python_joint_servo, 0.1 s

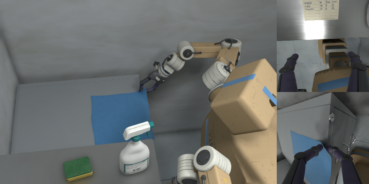R joints 123 132 -127 123 -49 -16 -108, 276 -528 733, 61 1 -79, -79 0 -61, 4, tips 0 -8 146, 0 13 147. L joints 137 22 -86 122 -84 45 -75, 272 148 999, 0 0 -100, 0 -100 0, 126, tips 0 75 146, 0 -74 147. Torso joints 374. Camera 489 524 2074, -11 -61 -78, -99 14 3
right.servo_j([2.148, 2.302, -2.211, 2.142, -0.860, -0.283, -1.877])
right.gripper.move(0.004)
right.move_thumb(0.000, -0.008, 0.146)
right.move_index(0.000, 0.013, 0.147)
left.servo_j([2.395, 0.378, -1.499, 2.131, -1.459, 0.780, -1.317])
left.gripper.move(0.126)
left.move_thumb(0.000, 0.075, 0.146)
left.move_index(0.000, -0.074, 0.147)
torso.move(0.374)

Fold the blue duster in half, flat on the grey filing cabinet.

right.servo_j([2.144, 2.311, -2.213, 2.141, -0.855, -0.281, -1.888])
right.gripper.move(0.000)
right.move_thumb(0.000, -0.002, 0.146)
right.move_index(0.000, 0.008, 0.147)
